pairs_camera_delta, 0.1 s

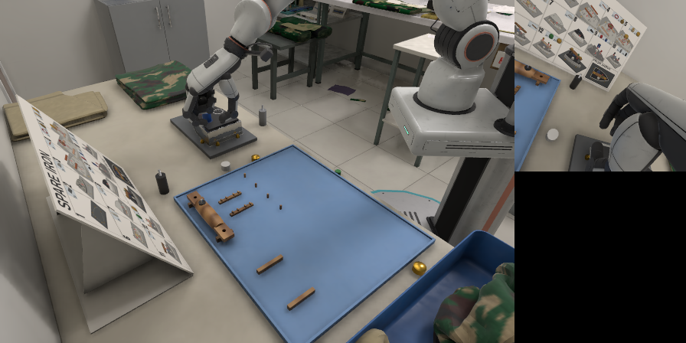R -119 -128 902, 1 78 62, -94 22 -25, 14, tips 25 41 155, 25 92 157, 9 61 105, -14 58 93, -31 57 83. Base. Camera 551, -2 -79 -61

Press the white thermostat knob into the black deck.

position x=+18 y=+45 z=-19 rotation rx=-0.6 ry=-5.7 rz=-4.9 thumb thumb_x=+0 thumb_y=+0 thumb_z=+0 index index_x=+0 index_y=+0 index_z=+0 middle middle_x=+0 middle_y=+0 middle_z=-1 ring ring_x=+0 ring_y=+0 ring_z=+1 little little_x=+0 little_y=+0 little_z=+0 | base forward=+0 left=+0 turn_left=+0.0
